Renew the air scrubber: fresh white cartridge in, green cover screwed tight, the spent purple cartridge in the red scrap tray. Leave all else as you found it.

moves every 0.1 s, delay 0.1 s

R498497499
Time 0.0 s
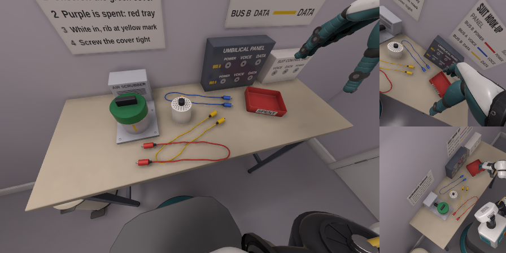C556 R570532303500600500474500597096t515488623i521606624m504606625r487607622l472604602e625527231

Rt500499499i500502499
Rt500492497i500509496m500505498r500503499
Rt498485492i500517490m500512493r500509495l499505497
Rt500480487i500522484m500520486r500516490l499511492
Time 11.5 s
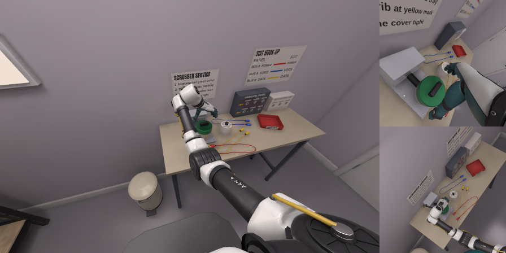C545 R523624389500600500586500550096t515482620i521612621m504612622r487613618l473605602e514602301

R501532498500499500500
R500529499
R499520499
R499513498t500504502i500495503m500494503r500494503l499496503
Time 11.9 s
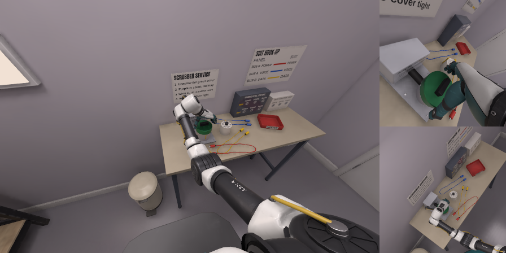C545 R524637389500600500586500552096t515482620i521612621m504612622r487613618l473605602e516606299

Rt500512505i500489505m500488503r500488504l499495503
Rt500512504i500488504m500488502r500488503
R499498499t500504500i500498500m500502499r500497501l500501499
Rt500509501i500496501m500502500
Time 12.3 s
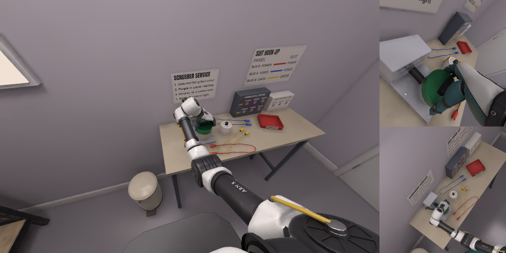C545 R524640389500600500586500551096t515489623i521606624m504604625r487601622l472600605e516607298

Rt500518502i499492502m500498500
R499498499500498500500t500518503i499489503
R500498499500491500500t500518503i499487504m500495501r500499500l500500501
R500498499500481500500i500486504m500495501r500498500
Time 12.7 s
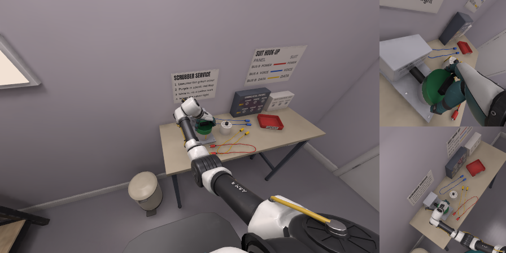C545 R524640389500600500585500553096t515493623i521606623m504605624r487604622l472602603e516608298

R500498498500469500500l500499501
R500499498500462500500t494518503
R500499498500464500500t492518503m502495501
R500499498500471500500t494514502i501491503m501497501
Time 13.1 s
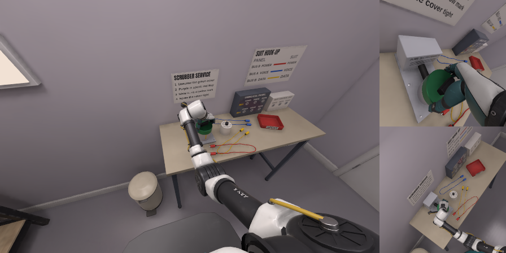C545 R524640389500600500562500579096t520493624i520605624m503605625r487602622l472602604e520614293

R500499498500481500500t500505501i500497501m500499500
R501498498500490500500t504500499i499501499m499501500r500501500l500501499
R501493499500496500500t503497498i498503498m499503499r500504500l500503498
R500486499t501497498i499504498m499504499r500505500l500504498
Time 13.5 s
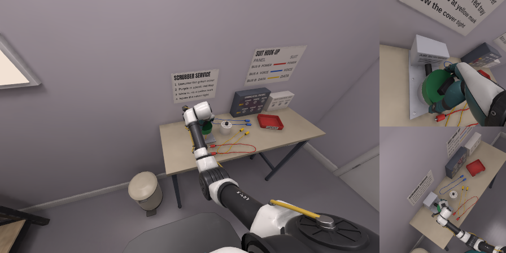C545 R524639388500600499536501593096t519491623i521607623m504606625r487603622l472601604e523617291

R499480499t501497498r500503500l499507496
R499481499t498499500i501496502m501495501r500493500l500493503
R501487500t495506503i501489504m501488502r500488500
R503494501t495506503i501489503m501489501r500488500l500493504
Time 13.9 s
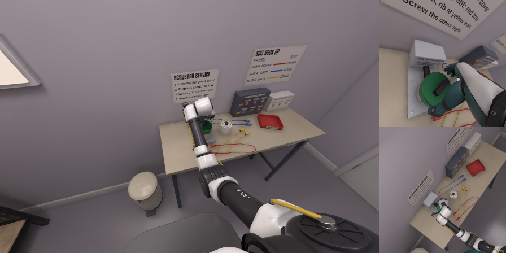C545 R524633389500600500536500593096t519488622i521608623m504606625r487602622l472600605e523616292

R505497503t498506502i500492501m500487500r500488500
R506498504t499505501i500487500m500488500r500488500l500490503
R508498505t500509500i500487500m500488500r500495500l500492503
R508499505t500512500i500487500m500495500r500495500l500491502
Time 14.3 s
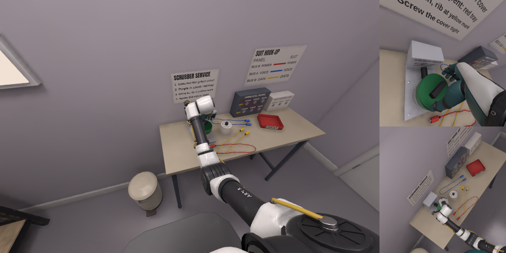C545 R526633390500600500536500593079t515496625i521592625m504589625r487586622l472590608e524615294

R508498505t500510500i500494500m500495500
R507498505t500506500i500499500m500499500
R507498505t500504500i500496500m500496500
R506498504i500499500m500498500
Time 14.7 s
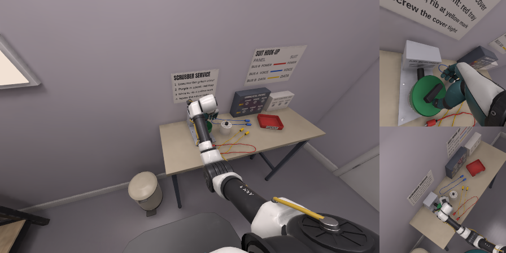C545 R529633393500600499536501593061t515507625i521583625m504584625r487583622l472585609e527614296

R506498503t500501500i500499500m500499500
R505498503t500509500i500496500m500497500
R504498502t500502500i500501500m500501500
R503498502t500505500i500498500m500499500
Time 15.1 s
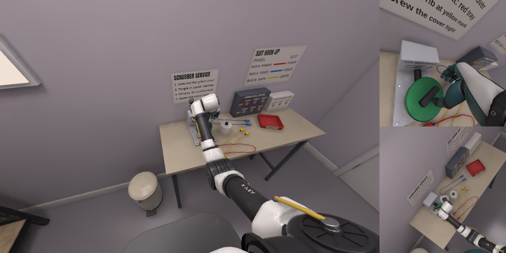C545 R532633395500600500536500593052t515513625i521580625m504581625r487583622l472585609e529613297

Rt500498500i500503500m500501500
hold
Ri500502500m500501500
hold
hold
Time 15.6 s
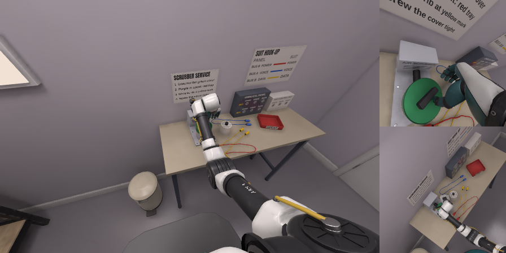C545 R533633395500600500536500593055t515512625i521582625m504582625r487583622l472585609e530612298

R501498504
R502498510501500500500
R498497516
R492497518
R483497516
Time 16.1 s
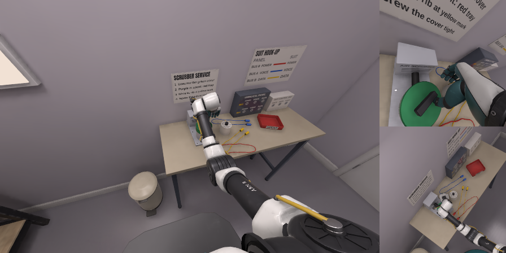C545 R533633399500600500536500593057t514510625i521582625m504582625r487583622l472585609e530610300

R476497510
R473498499t504503500
R474497489t505502500
R481498480t505500500
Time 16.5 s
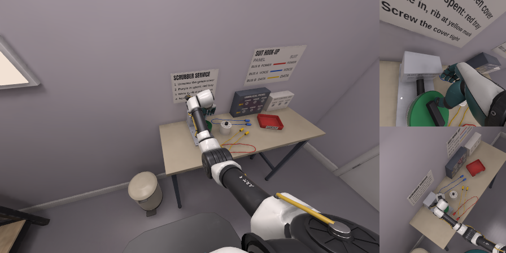C545 R525632403500600500536500593054t513513624i521582625m504582625r487583622l472585609e525605303

R489498475500500500500t504497500
R499499473t502496500
R508499475t500495500
R517499481t498494500
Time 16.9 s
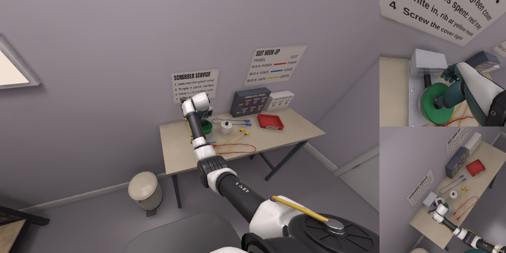C545 R521632395500600501536500593052t518515624i521582625m504582625r487583622l472585609e522611297

R523498489t497495500
R525497499t496495500
R523497508t495497500
R517497516t495500500
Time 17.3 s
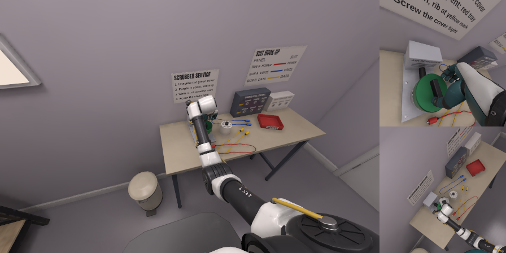C545 R529632391500600500536500593058t519508624i521582625m504582625r487583622l472585609e527615294

R510497521t495503500
R500497524t496506500
R491497523t498507500
R482497517t501508500
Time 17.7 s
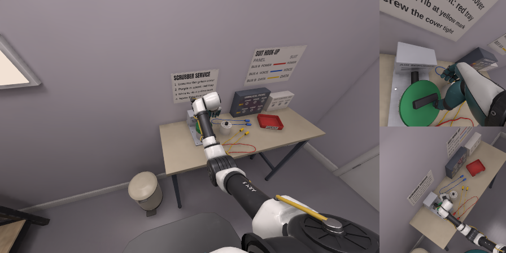C545 R534632397500600500536500593062t513505624i521582625m504582625r487583622l472585609e530610300

R476497509t503508500
R473497499t504506500
R474498490t506504500
R480499481t506500500
